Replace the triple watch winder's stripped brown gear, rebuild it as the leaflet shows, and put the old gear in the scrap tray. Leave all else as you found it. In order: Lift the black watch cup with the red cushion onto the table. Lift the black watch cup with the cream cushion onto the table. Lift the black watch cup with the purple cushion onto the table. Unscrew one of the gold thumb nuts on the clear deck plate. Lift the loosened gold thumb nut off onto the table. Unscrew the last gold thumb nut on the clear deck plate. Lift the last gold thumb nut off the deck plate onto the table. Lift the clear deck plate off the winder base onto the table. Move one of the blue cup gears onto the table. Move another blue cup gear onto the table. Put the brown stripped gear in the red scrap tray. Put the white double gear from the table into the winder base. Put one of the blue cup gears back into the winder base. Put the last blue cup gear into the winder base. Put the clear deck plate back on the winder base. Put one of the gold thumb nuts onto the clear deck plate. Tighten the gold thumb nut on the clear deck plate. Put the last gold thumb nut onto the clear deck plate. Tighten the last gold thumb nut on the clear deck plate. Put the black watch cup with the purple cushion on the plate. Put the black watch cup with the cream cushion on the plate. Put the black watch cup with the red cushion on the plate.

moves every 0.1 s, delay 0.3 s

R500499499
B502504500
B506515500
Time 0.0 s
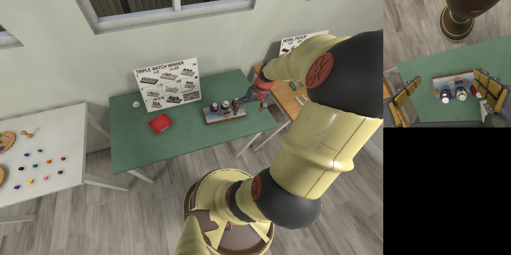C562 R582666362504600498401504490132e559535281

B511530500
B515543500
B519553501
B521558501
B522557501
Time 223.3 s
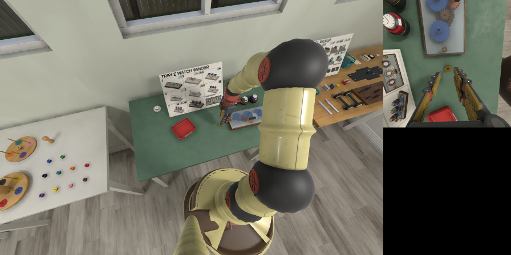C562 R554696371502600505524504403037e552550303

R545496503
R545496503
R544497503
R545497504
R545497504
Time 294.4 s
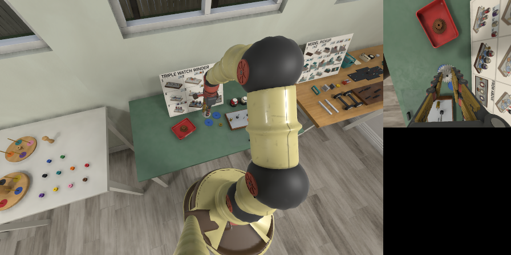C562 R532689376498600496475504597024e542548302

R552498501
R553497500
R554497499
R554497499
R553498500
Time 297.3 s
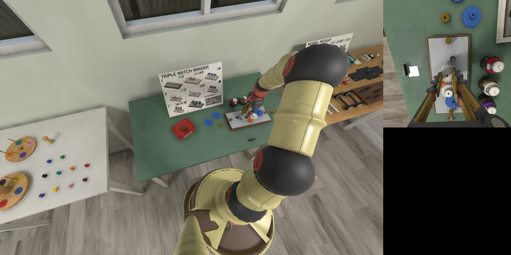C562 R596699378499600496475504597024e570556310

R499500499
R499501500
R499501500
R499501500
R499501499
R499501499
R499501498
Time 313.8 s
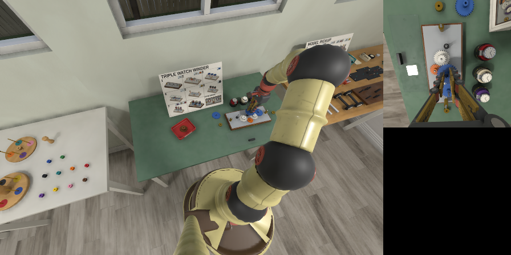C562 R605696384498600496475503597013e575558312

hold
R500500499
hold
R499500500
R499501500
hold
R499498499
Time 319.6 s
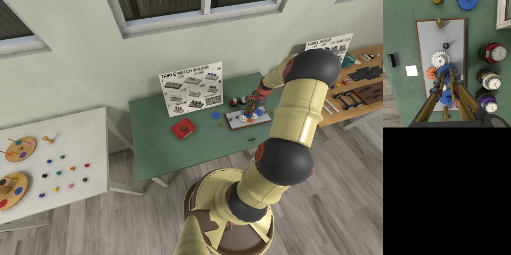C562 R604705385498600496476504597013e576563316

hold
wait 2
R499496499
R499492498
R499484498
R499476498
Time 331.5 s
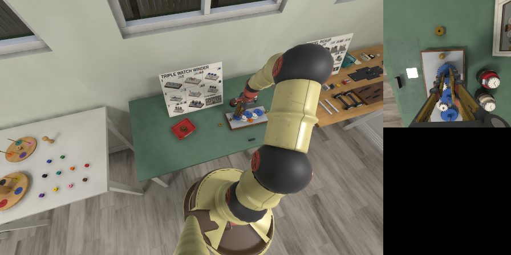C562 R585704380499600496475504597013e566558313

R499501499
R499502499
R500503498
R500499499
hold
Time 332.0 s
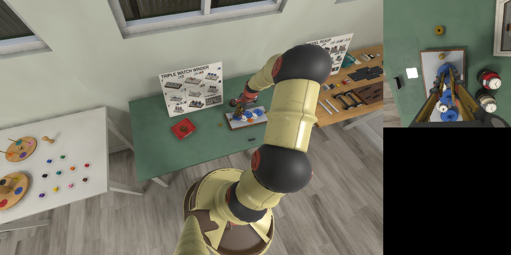C562 R585705380499600496475504597013e566559314

hold
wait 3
R500499499500500500517
R500498498
hold
R499498499
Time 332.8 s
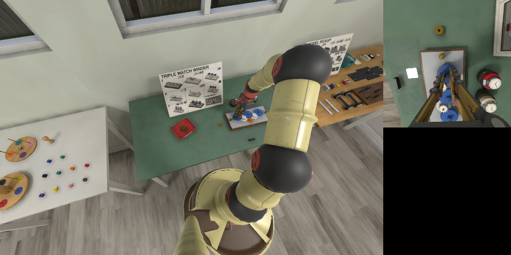C562 R585705380498600496475504597013e566559314

R499498499
hold
hold
hold
hold
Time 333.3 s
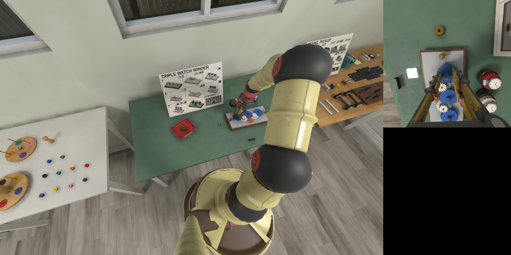C562 R585705380498600496475504597030e566559313

hold
R500495499
R500491499
R500487499
R500485499
R500484500
R501483500500499500500
R500484499500496500500
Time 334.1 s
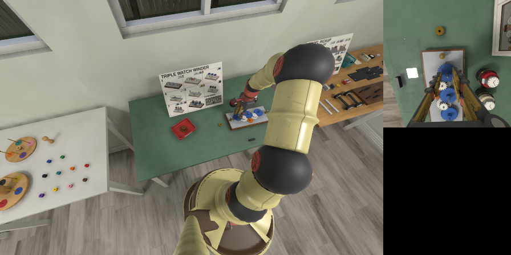C562 R585702380498600496475504597030e566557312

R500485498500492500500
R500486497500486500500
R502487496500482500500
R503489493500480500500
R503492491500480500500
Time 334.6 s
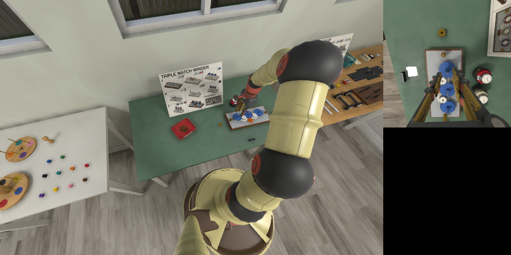C562 R585695380499600496470504595030e565554308

R503495489500480500500
R504497487500480500500
R506499486500479500500
R507500486500479500500
R507500486500480499500
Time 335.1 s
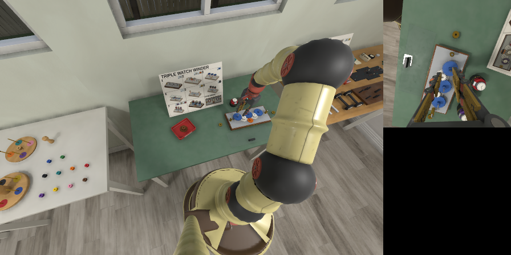C562 R587691377500600496441503580030e565551304

R506500486500480499500
R506499486500480500500
R505499486500480500500
R505499486500480500500
R505500485500479499500
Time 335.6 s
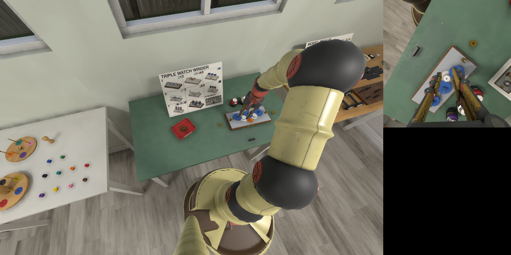C562 R590691371502600496416504554030e566549301

R506499486500480499500
R505498485499480500500
R505498486499480500500
R506498486500480500500
R507499486500480500500
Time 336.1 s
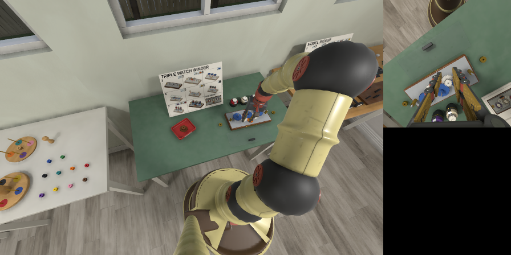C562 R593692365503600498402504521030e567548297

R507499486500480500500
R506500486500479499500
R505500486500479499500
R504499485500480500500
R504498486500480500500
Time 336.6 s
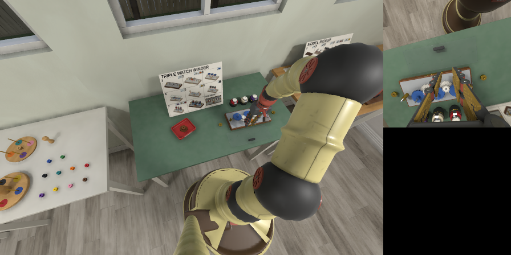C562 R596692359504600498401503486030e568546294

R505498486500480500500
R506499486500480499500
R506499487500480499500
R506499487500480500500
R506499486500480500500
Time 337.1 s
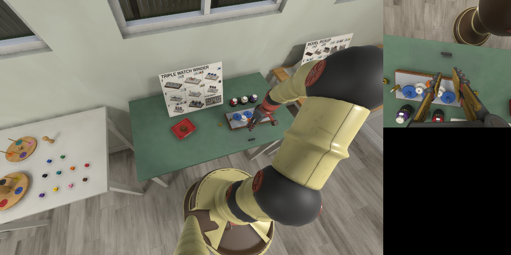C562 R598692353504600500412504452030e569545290

R506500486500479500500
R505502487500479499500
R505503488500480499500
R503505490499480500500
R503506492500480500500
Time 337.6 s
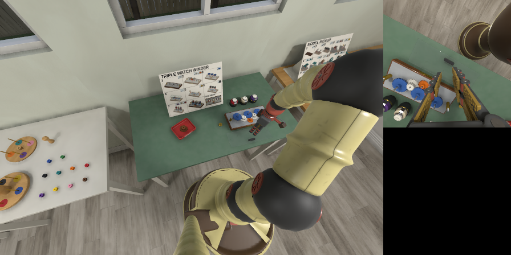C562 R601692347504600502435504425030e570544287

R502508494500480500500
R502509494500480499500
R501510496500480499500
R500512498500480500500
R499513500500480500500
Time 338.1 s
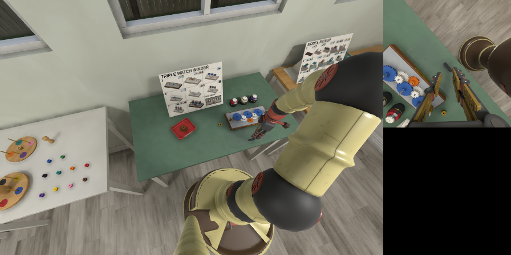C562 R602696343503600503465504406030e571545287

R499513499500479500500
R499512498500479499500
R499512498501480500500
R498512498501484500500
R499512499501489500500
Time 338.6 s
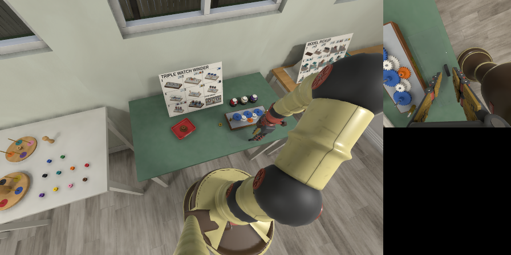C562 R602703342502600504500504400030e574548291

R499512500500494499500
R500512500
R499509499
R499505498
R499501499
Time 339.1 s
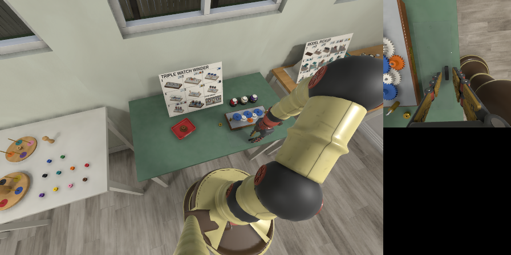C562 R602710341501600505524504403030e576552295

hold
hold
R499499499
hold
hold
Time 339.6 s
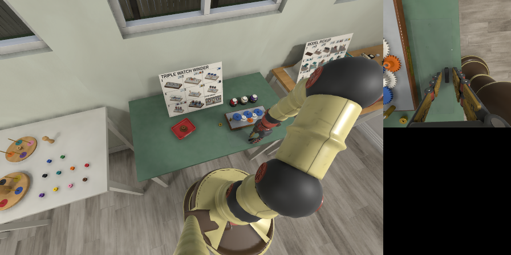C562 R602713341502600504525504403030e577554297

hold
R499499499500500500477
R499501499
hold
hold
R499498499
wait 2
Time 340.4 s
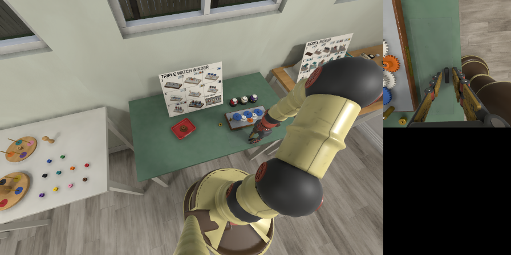C562 R602714341502600504525504403028e578555297

hold
hold
R500496499
R500493500
R500487500
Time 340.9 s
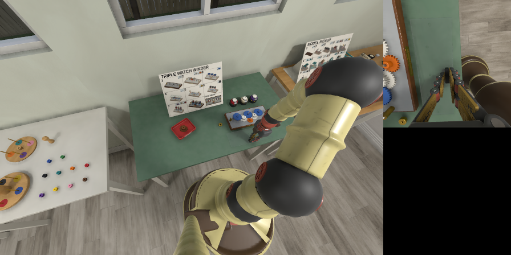C562 R601714341502600504525504403012e578555297

R500483500
R500478499
R499475498
R498471499
R498469500
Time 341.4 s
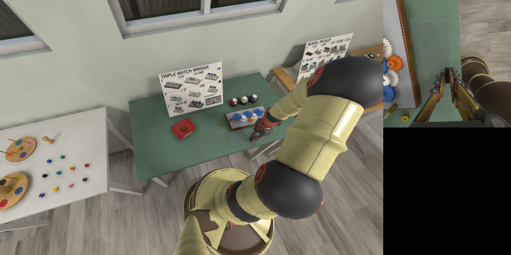C562 R602710341502600504525504403011e576552295

R499469501
R500473502
R502481510
R502489519
R502494526
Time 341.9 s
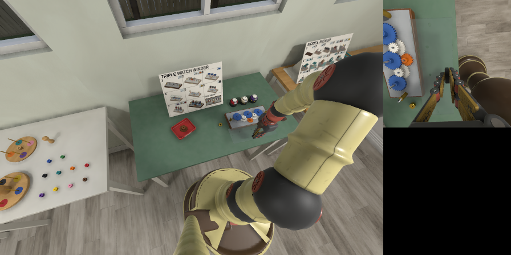C562 R602697342502600504525504403011e571545287

R502496528
R501496527501499500500
R501495526
R501494526
R501495527
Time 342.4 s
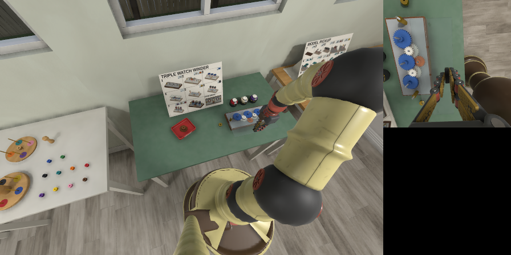C562 R603692351502600504525503403011e571546290

R502496528
R503497527
R503497524
R501499519
R500501513
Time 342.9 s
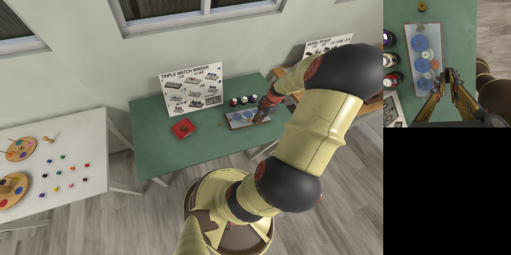C562 R604690365502600504525503403011e573549298

R500505507
R500507503
R500507501
R499504500
R499502499
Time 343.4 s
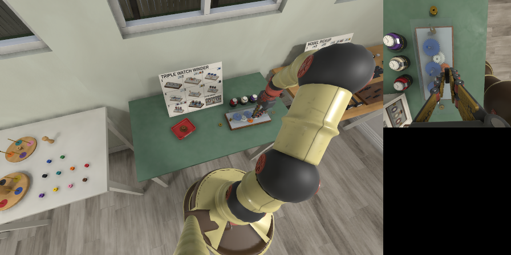C562 R605692374502600504525504403011e574552303

hold
hold
hold
hold
hold
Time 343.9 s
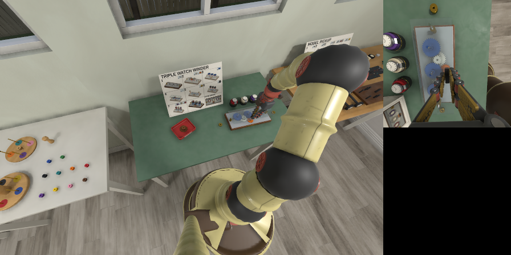C562 R605695374502600504525504403011e575554305

R498499499
R498499499500501500500
R498499499
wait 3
R499498498
hold
R499499498
hold
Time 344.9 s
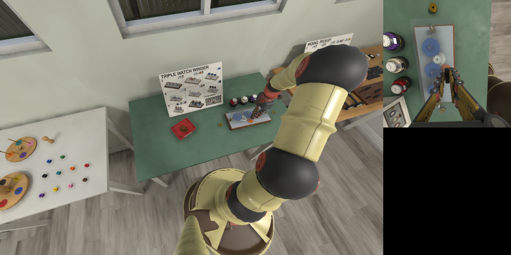C562 R605695375502600504525504403011e575554306

R499499498
R499499499
hold
R499499499
hold
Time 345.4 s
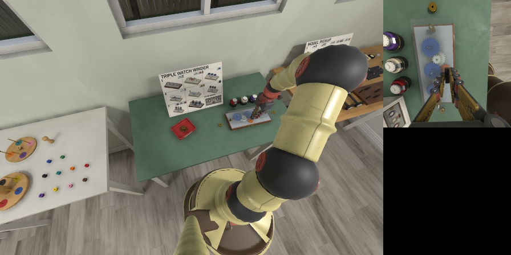C562 R604696374502600504525504403011e575554306

R498499498
R498499499
R498500499
R499500499
hold
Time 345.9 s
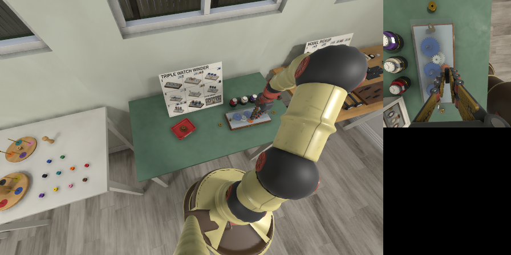C562 R604696374502600504525504403011e575555306

R499500498
R499499499
R499500499
R499500499
R499500499
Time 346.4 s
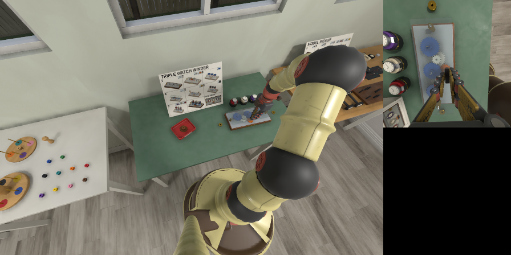C562 R604697374502600504525504403011e575555306

hold
R499499499
R499499499
R500500499
R500500499
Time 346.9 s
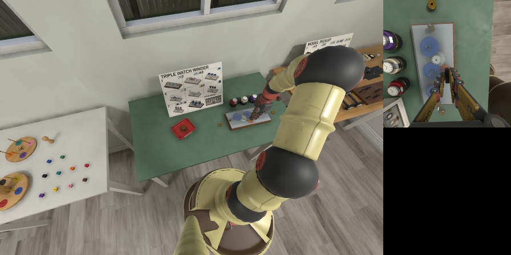C562 R604698374502600504525504403011e575556307

R500500499
R499500499
R499500498
R498500498
R498500498
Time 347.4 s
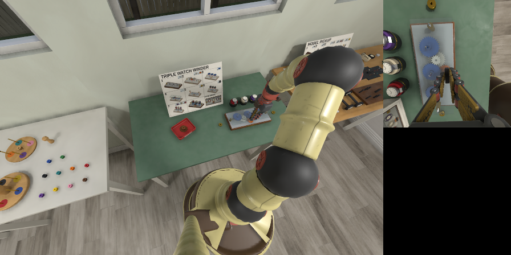C562 R604699374502600504525504403011e576556307

R499500498
R499500498500500501500
R499500499
R499501499
R499501498
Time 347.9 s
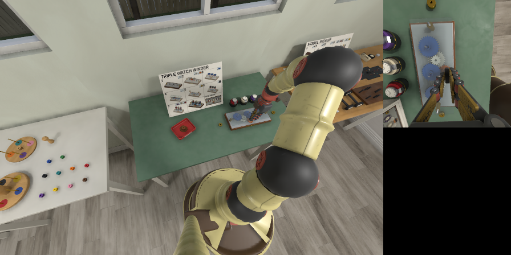C562 R604700374502600505525504403011e576556307

R499501498
R499498499
hold
hold
hold
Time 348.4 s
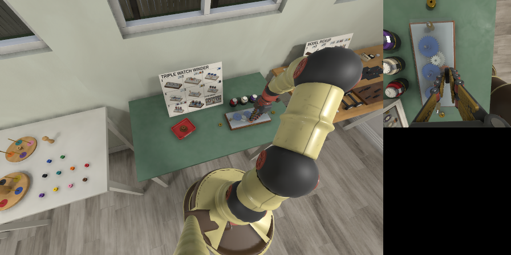C562 R604701374501600505525505403011e576557308

hold
hold
R500498499500500500528
R500497499
hold
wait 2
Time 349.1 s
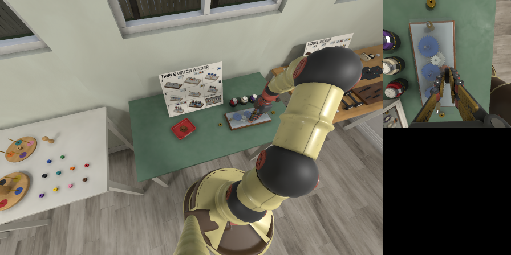C562 R604701374501600504525504403011e576557308

hold
R499498499
hold
hold
hold
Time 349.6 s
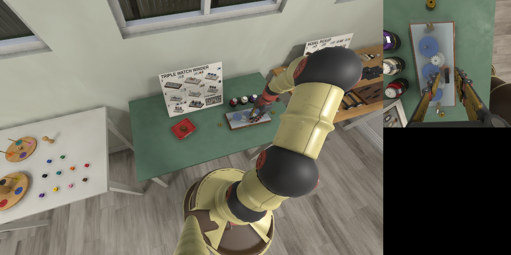C562 R605700374501600504525504403040e576557308

R499498499
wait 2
R499495499
R499491500
R500485500
R503482501
R512482505500498500500
R522487510500496500500
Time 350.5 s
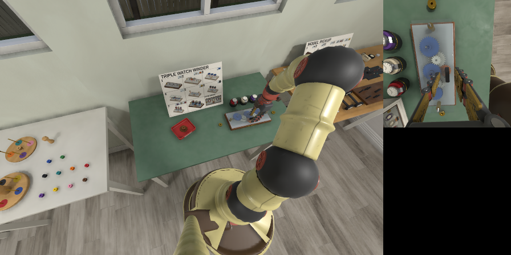C562 R604698374501600505525504403040e576556307

R532493514500494500500
R537497517500493500500
R539498516500492500500
R538498515500492500500
R538497515500493499500
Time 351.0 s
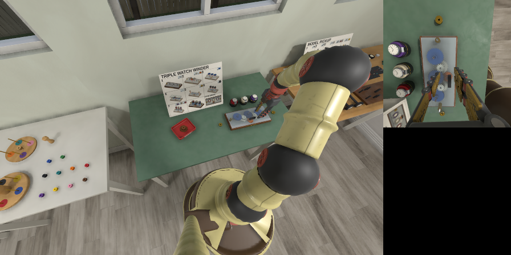C562 R615693379501600505530504405040e579556307

R538498517501493499500
R538498517501493499500
R538500515500493499500
R538500515500493499500
R536502514501493500500
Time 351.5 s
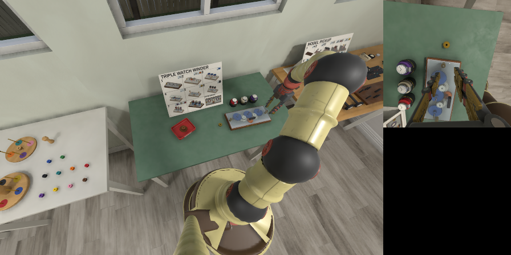C562 R634693388500600504543504410040e589564313

R528509511501495500500
R517518507501497499500
R507527502
R501529500
R498528498
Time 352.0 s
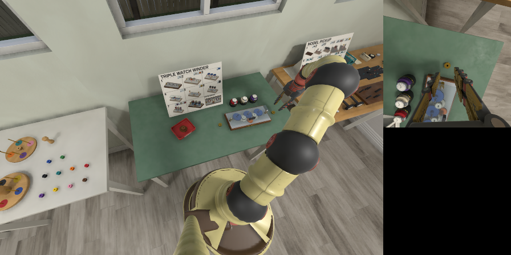C562 R651696394499600504552504415040e599575319

R498525498
R499519499
R499514499
R499509499
R499505499
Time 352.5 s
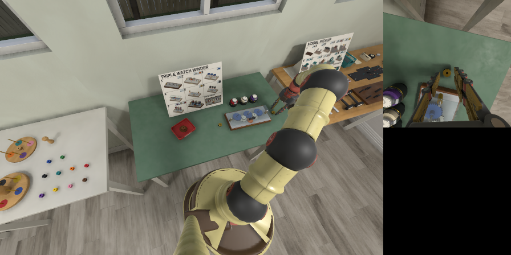C562 R652710395500600505553504415040e602583323

hold
R499499499
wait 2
R498499498500500500480
R498500498
hold
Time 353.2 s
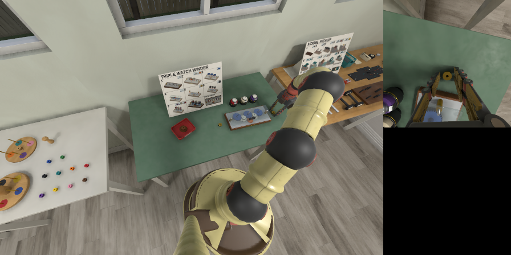C562 R652714395500600505553504415040e603586324

hold
R499498499
hold
hold
hold
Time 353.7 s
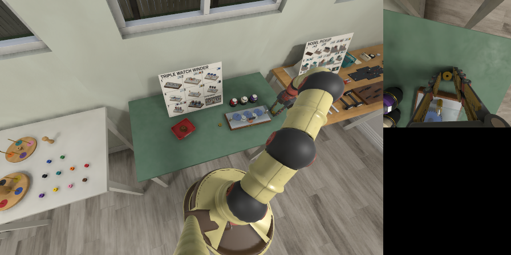C562 R652715395500600505553504415031e603586324

hold
R499495499500500500494
R499492498
R499486499
R499482500
R499474501
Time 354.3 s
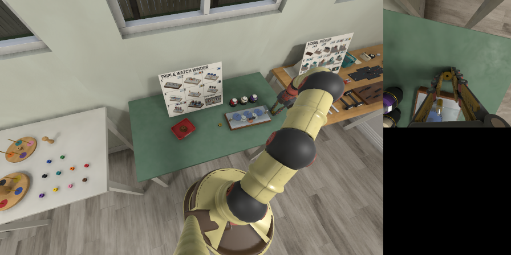C562 R651714395500600505553504415023e603586324

R499470500
R499466500
R497467500
R491473497500499500500
R484481495500498500500
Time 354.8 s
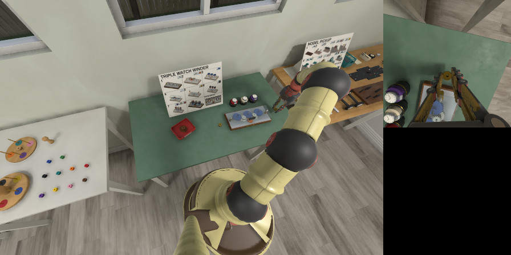C562 R651704395500600505553504415023e601581322

R476489492499498500500
R470493492499498500500
R469495492500497500500
R472495492
R479499494500498501500
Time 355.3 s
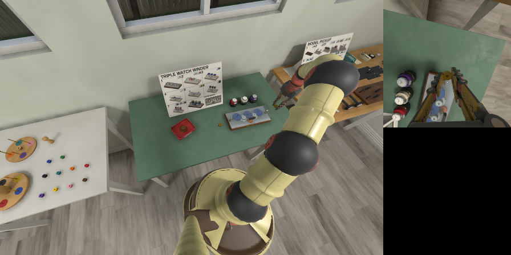C562 R644694393500600504554504416023e597573319

R486503496
R493507498
R496508500
R498505500
R498502499
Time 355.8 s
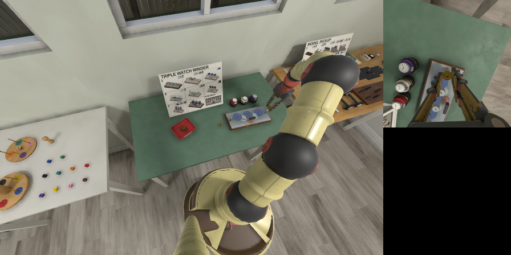C562 R634695391500600504557504418023e591568317

hold
R499499498
hold
hold
hold
